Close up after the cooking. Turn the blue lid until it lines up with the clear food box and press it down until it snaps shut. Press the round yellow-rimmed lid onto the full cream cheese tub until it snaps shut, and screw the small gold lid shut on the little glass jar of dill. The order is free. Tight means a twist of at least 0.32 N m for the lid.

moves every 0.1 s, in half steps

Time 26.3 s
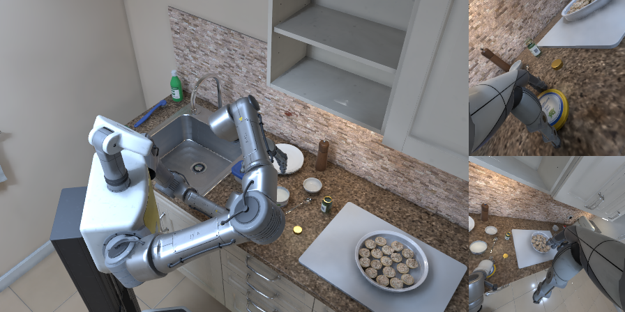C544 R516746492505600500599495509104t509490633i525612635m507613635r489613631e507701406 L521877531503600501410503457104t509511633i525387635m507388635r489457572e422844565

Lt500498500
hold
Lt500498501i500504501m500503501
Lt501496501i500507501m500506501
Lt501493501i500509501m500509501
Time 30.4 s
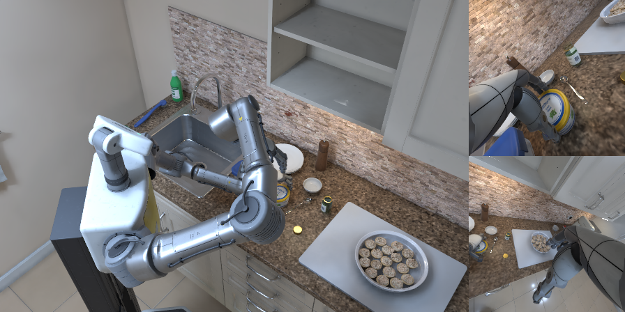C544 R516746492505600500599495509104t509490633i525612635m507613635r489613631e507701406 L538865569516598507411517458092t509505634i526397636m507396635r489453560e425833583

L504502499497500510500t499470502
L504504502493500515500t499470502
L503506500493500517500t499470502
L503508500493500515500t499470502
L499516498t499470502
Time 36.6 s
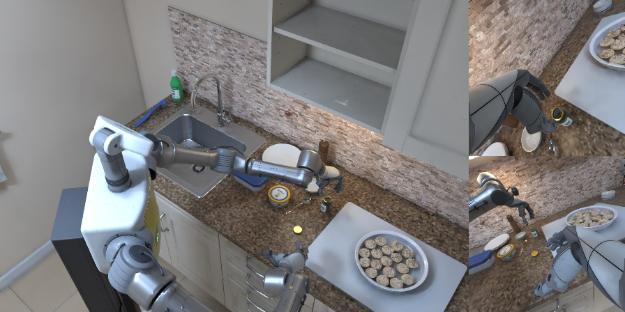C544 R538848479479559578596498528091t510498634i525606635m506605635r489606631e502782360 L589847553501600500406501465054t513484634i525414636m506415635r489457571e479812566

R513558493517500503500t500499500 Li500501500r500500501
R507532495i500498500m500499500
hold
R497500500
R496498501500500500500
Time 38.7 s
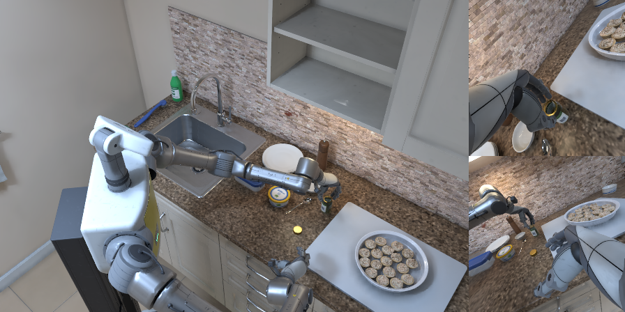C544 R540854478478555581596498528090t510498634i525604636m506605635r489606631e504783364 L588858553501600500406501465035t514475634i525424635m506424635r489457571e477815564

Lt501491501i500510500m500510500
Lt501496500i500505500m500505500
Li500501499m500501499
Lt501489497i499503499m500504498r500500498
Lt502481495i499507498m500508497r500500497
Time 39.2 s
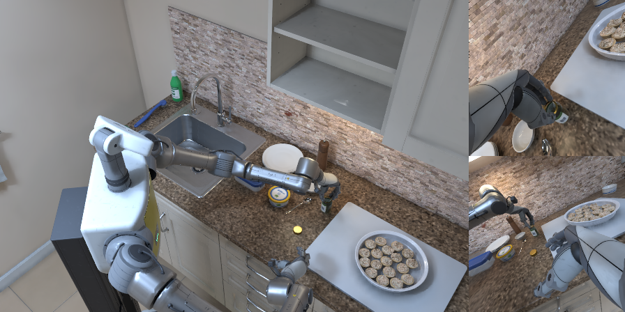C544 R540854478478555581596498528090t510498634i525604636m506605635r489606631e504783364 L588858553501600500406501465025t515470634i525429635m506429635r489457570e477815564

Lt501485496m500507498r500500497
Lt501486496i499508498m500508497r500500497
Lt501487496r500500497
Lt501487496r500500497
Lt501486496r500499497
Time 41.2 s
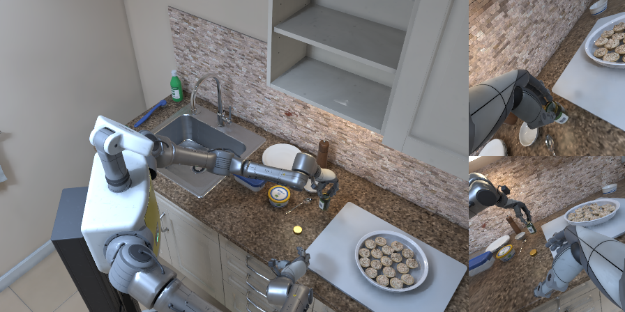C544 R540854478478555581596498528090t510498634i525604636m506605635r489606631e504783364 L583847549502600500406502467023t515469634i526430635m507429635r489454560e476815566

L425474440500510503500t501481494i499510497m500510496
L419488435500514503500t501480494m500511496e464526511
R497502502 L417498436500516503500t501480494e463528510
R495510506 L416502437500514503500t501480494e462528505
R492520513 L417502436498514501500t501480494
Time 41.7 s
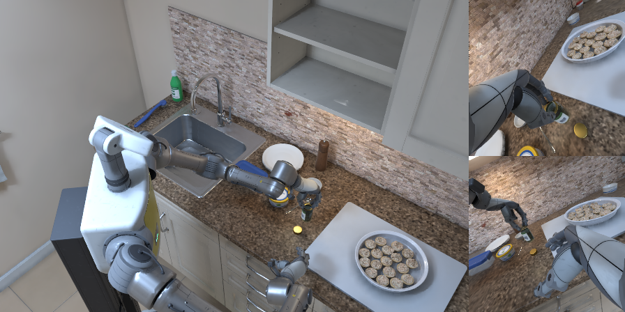C544 R540855479478555581596498528090t510498634i525604636m506605635r489606631e504784364 L564845534502600500403501477023t515469634i526431635m507430635r489454560e465824570

R491528519 L417502436498516501500t501480494
R491536521 L415502436500516503500t501480494
R491538521 L415502436500516503500t501480494
R491534519 L415502436500516503500t501480494
R490526514 L416502437500516503500t501480494
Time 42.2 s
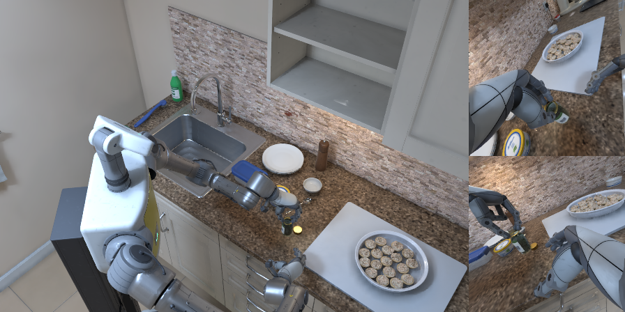C544 R538866484478555581596498528090t510498634i525604636m506605635r489606631e504793370 L540846515502600500400502493023t515469634i526431635m507430635r489454560e454831568

R493516507 L423514444500514503500t501480494e471520494
R495506503 L436538455501512502500t502480494e467522494
L455550468t502480494e467520494
L480542485t502480494
L493528497t502480494
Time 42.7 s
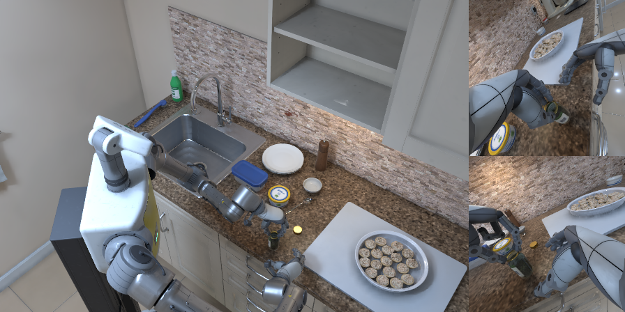C544 R537867485478555581596498528090t510498634i525604636m506605635r489606631e503795371 L528855507501600500400501499023t515469634i526431635m507430635r489454560e445837567

L498518501498502501500t502480494
L498510501t502480494
R497498500 Lt502480494
Lt502480494
L497498500t502480494
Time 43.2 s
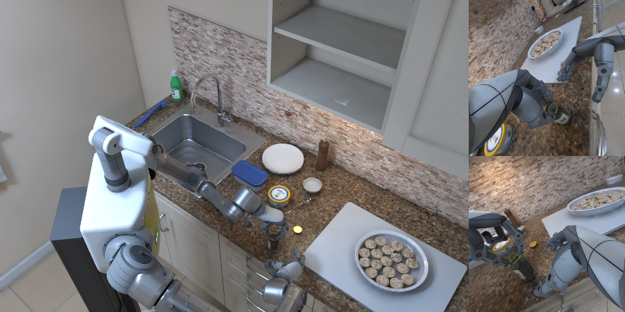C544 R537867485478555581596498528090t510498634i525604636m506605635r489606631e503795371 L528857507501600500400501500023t515469634i526431635m507430635r489454560e444837567

Lt502480494
Lt502480494
Lt502480494
R496496501 Lt502480494
Lt502480494
Lt502480494
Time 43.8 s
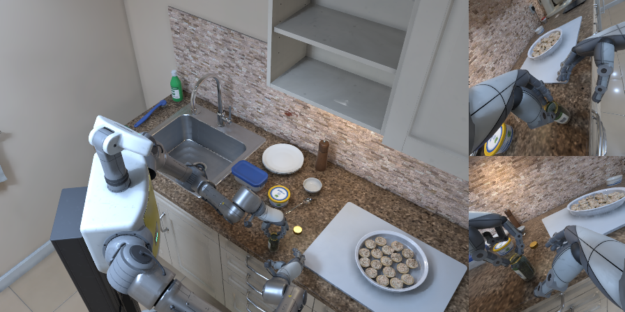C544 R537867485478555581596498528090t510498634i525604636m506605635r489606631e503795371 L528857507501600500400501500023t515469634i526431635m507430635r489454560e444837567

Lt502480494
Lt502480494
R496498501t500501500i500499500m500498500r500498500 Lt503477492i498511496m499512495
R492500513t500502500m500499500r500497500 Lt504466486i497517494m499517492
R488504528t500512501i500494501m500496500r500494500 L497500500t503471489i497514495m499514494
R483506544t500501500i500498500m500497500r500498500 Lt501489497i499505499m500506498
R478508555t500502499i500497499m500495500r500496500 L498498501t500501500i500499500m501500500
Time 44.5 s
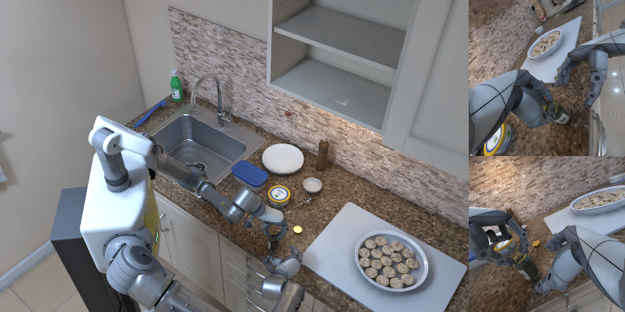C544 R535868491478555581596498528080t511504635i525600636m506601635r489601631e502800374 L528858507501600500400501500023t515469634i526430635m507430635r489454560e444837567

R480508554t500501499i500498499m500495500r500496500 Lt500501500m500499500
R483506544i500496500m500495500r500495500 Lt500501500i500499500m500499500
R486502535t500504500i500496500m500499500 Li500499500m500499500
R487500529t501515500i500490500m500496500r500497500 Lt500502500i500497500m500498500
R487500524t500502500i500498500m500497500 Lt499506500i500493500m500494500r500501503
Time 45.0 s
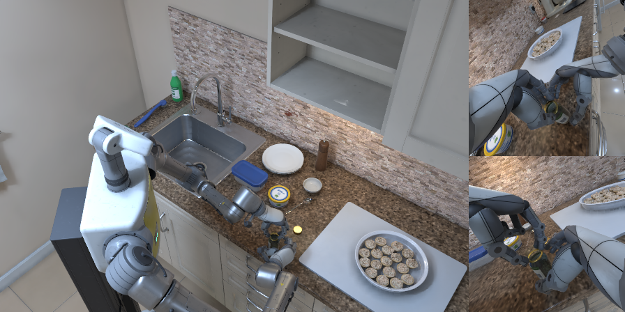C544 R532870502478555581596498528068t512510634i525593635m506595635r489595631e498810380 L528857507501600500400501500028t515472634i526428635m507427635r489454560e444837567

R490500520t500506500i500496500m500496500r500496500 Lt499509500i499491500m500491500r500501506
R493500510t501518498i500489499m500492499r500494500 L497488500t498510500i499490500m500490500r500501507
Rt500502500i500497500m500498500r500498500 L497476500t498510500i500490500m500490500r500501506
Rt500499500i500498500m500497500r500497500 L509462509t499508500i500492500m500492500r500501505
Ri500497501m500495501r500494500 L524456520i500495500r500501503
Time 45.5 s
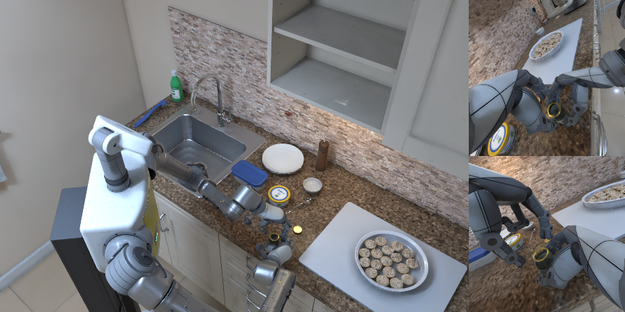C544 R530870505478555581596498528053t513518634i525586635m506589635r489590631e496813382 L529853508501600500400501500058t513486634i526412635m507412635r489456569e446836568

Rt500498500i500492500m500491500r500491500 L550466536r500501502
Ri500490500m500490500r500490500 L572482552
Ri500490500m500490500r500490500 L580498561
Ri500495500m500495500r500495500 L579512562
Ri500495500m500495500r500495500 L566542551
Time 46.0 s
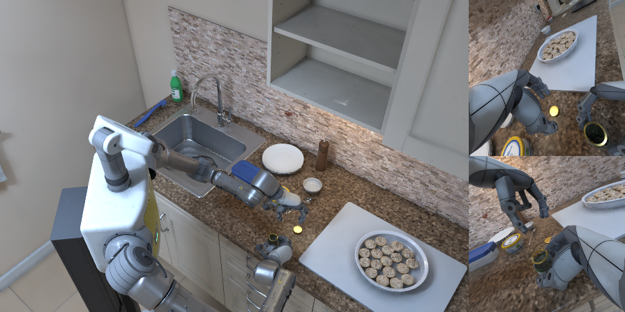C544 R531870505478555581596498528042t513516634i525573636m506575636r489576631e496813382 L547850522500600500400500500061t512488634i526410635m507410635r489457571e455829572

Ri500494500m500499500r500495500 L550566536e506496501
Rr500495500 L528570519
Rt501514499i499495498m500497499r500494500 L509556506500498497500
Rt503531494i498487495m500492497 L499534498
Rt505543487i498479492m500488496r500494498
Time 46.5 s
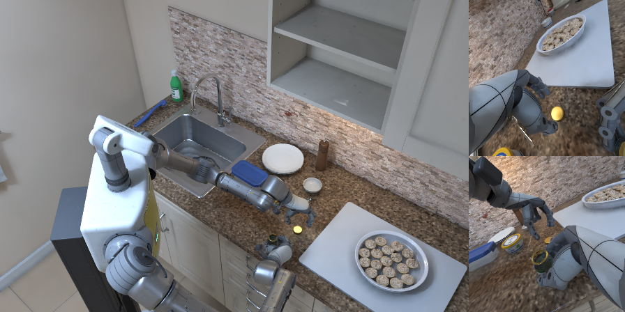C544 R531870505478555581596498528037t513518634i524570635m506573635r489570632e496813382 L555865527500600500400500500062t512488634i526410635m507410635r489457571e454830571

Rt504543486i498478491m500488495r500492497
Rt504543485i497475490m499485495
Rt504543486m499485495r500493498
Rt504543485i497476491
Rt504543485 L497498500
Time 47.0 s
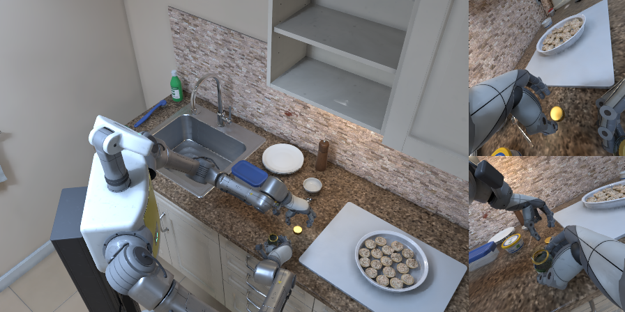C544 R531870505478555581596498528035t513519634i525569635m506573635r489569631e496813382 L555865527501600500400501500062t512488634i526410635m507410635r489457571e454830571

Rt504543485
Rt504543485
Rt504543485
Rt504543485
Rt504543485
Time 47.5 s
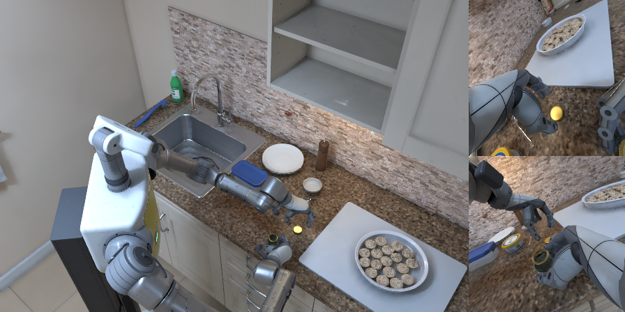C544 R531870505478555581596498528035t514520634i527569635m506573635r489569631e496813382 L555865527501600500400501500062t512488634i526410635m507410635r489457571e454830571

Rt504543485
Rt504543485 L497502500
Rt504543485 L497518500
Rt504543485 L497534500
Rt504543485 L496540501
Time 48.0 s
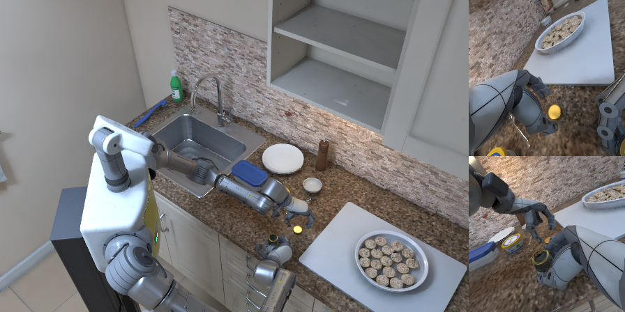C544 R531870505478555581596498528035t514520634i527569635m506573635r489569631e496813382 L555869527500600500400500500062t512488634i526410635m507410635r489457571e453831570

Rt504543485 L496536501
Rt504543485 L497530500
Rt504543485i495476490 L497522500
Rt504543485 L496510498
Rt504543485
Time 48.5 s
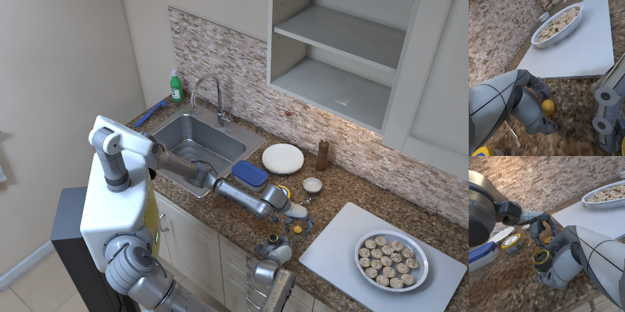C544 R531870505478555581596498528035t514520634i524570635m506573635r488569631e496813382 L555877527501600500400501500062t512488634i526410635m507410635r489457571e451833568

Rt504543485
Rt504543485r501493498 Lt500498500i500502500m500502500
Rt504543485 Lt501494500i500505500m500505500
Rt504543485 Lt501491500i500509500m500509500
Rt504543485 Lt502490500i500510500m500511500
Rt503543485 Lt502490500i500511500m500511500
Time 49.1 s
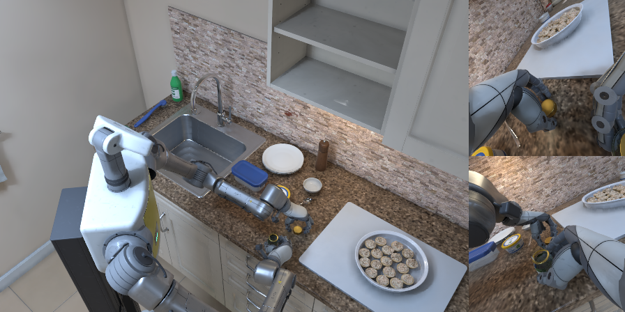C544 R531870505478555581596498528035t514520634i524570635m506573635r489569631e496813382 L554877527501600500400501500044t514479634i526419635m507418635r489457571e451833568

Rt503543485 Lt500498500i500501500m500504500
Rt503543485 Lt500492499i499504500m499504499r500500499
Rt503543485 Lt501483496i499508498m499508497r500500497
Rt503543485 Lt502477494i499513497m499511497
Rt503543485 Lt501481495m500510497r500500497
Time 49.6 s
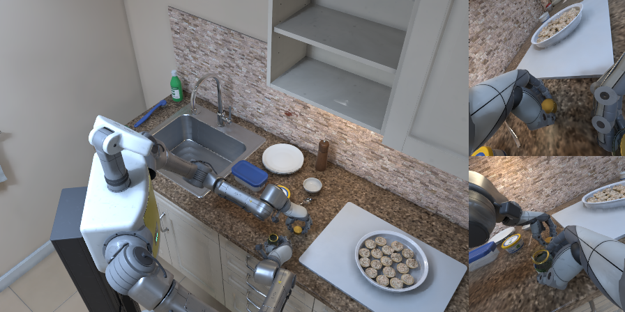C544 R531870505478555581596498528035t514520634i524570635m506573635r489569631e496813382 L554877527501600500400501500029t515471633i526426635m506425635r489457569e451833568

Rt503543485 Lt501481495i499511498m500511497r500500497
Rt503543485 Lt501481495r500500497
Rt503543485 Lt501480494r500500497
Rt503543485 Lt501480494r500499497
Rt502543485 Lt501480494r500499497
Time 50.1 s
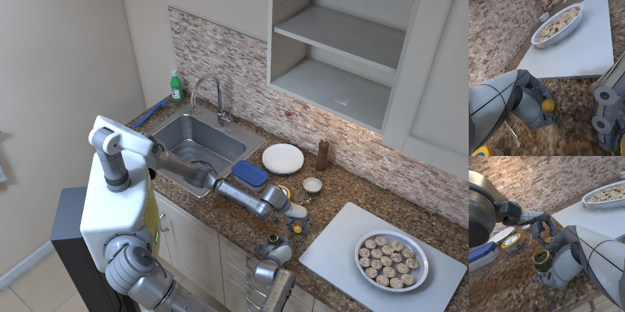C544 R531870505478555581596498528035t514520634i524570635m506573635r489569631e496813382 L554877527501600500400501500029t515471634i526427635m506426635r489456564e451833568

Rt502543485 Lt501480494e509492506
Rt502543485i498476491 L499498498t501480494r500499498e522468534
Rt502543485 Lt501480494e538442557
Rt502543485 Lt501480494r500498499e544428562
Rt502543485 Lt501480494e547422555
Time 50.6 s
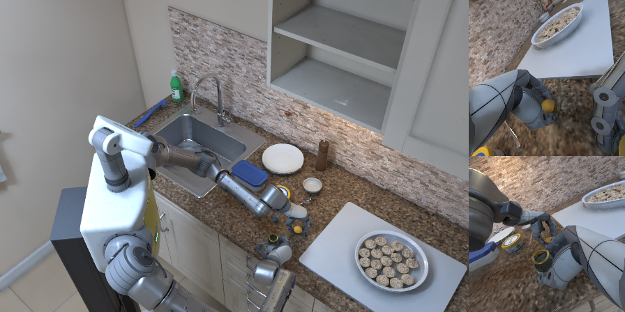C544 R531870505478555581596498528035t514520634i524570635m506573635r489569631e496813382 L555877527501600500400501500029t515471634i526427635m506426635r489455561e457823578

Rt502543485 Lt501480494e550420546
Rt502543485 Lt501480494e551418537
Rt502543485 L499498498t501480494e551418527
Rt502543485 Lt501480494i498510497e553416519
Rt501543485 Lt501480494e553418509
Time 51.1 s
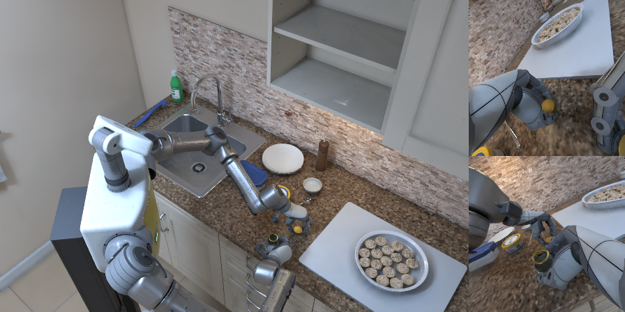C544 R531870505478555581596498528035t514520634i524570635m506573635r489569631e496813382 L555877527501600500400501500029t515471634i526427635m506426635r489454561e470802588

Rt501543485 Lt501480494e551420503
Rt501543485 L497498500t501480494e551422496
Rt501543485 Lt501480494e550428487
Rt501543485 Lt501481494e549428480
Rt501543485 Lt501481494e551432471
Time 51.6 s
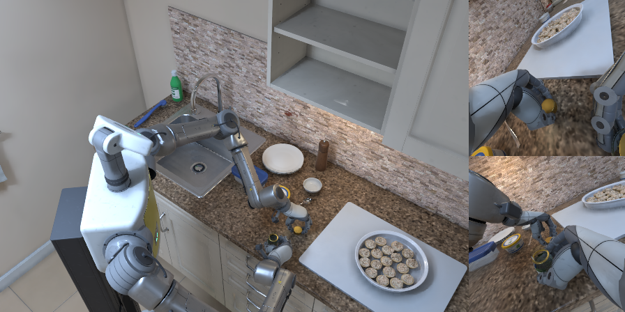C544 R531870505478555581596498528035t514520634i524570635m506573635r489569631e496813382 L555877527501600500400501499029t515471633i526427635m506426635r489454561e482781587

Rt501543485 L499492498t501481494e538440478
Rt501543485 L499482498t500480494e522460487
Rt501543485 L499462498t500480494e510466497
Rt501543485 L496440498t500480494e505452507
Rt501543485 L495418496t500480494e504434509
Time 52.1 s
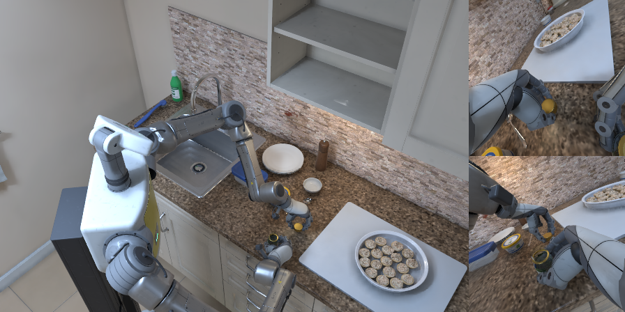C544 R531870505478555581596498528035t514520634i524570635m506573635r489569631e496813382 L555869527501600499400501500029t515471633i526427635m506426635r489454561e487768585

Rt500543485 L491404494t500480494
Rt500543485 L486406488500498500500t500480494
Rt500542485 L477424482501492502500t500480494
Rt500542485 L474448481501482502500t500480494e510462493
Rt500542485 L478468483501472502500t500481494
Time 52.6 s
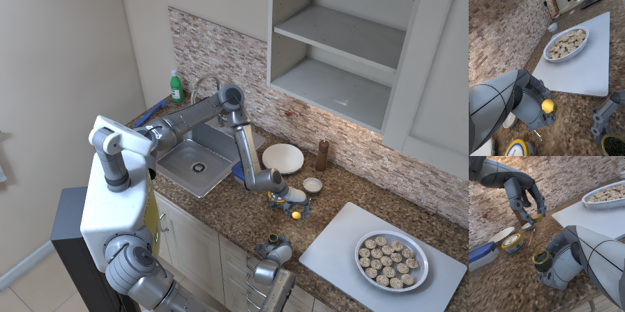C544 R531870505478555581596498528035t514520634i524570635m506573635r489569631e496813382 L551850524501600499400501495029t515471633i526427635m506426635r489454561e486753588

Rt500542485 L480484482501466502500t500481494
Rt500542486 L479490481500464500500t500481494
Rt500542486 L476494480500466500500t500480495
Rt500542486 L473496480501464502500t500480495
Rt500542485 L472498478503464500500t500480494m500510496e529512462
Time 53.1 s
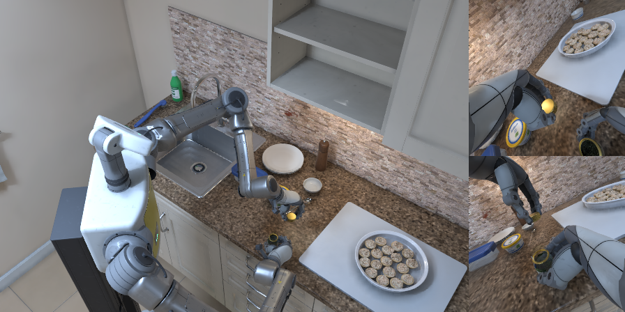C544 R531870505478555581596498528035t514520634i524570635m506573635r489569631e496813382 L545846520501600499408501461029t515471634i526427635m506426635r489454561e490754583

Rt500542485e509490506 L472498478503464500500t500480494e527510461
Rt500542485 L472500478501464502500t500480494e525514463
Rt499542486 L472498478501464502500t500480494e522518465
Rt499542486 L469500478501464502500t500480494e522522462
Rt499542486 L469500478500464500500t500480494e523518459
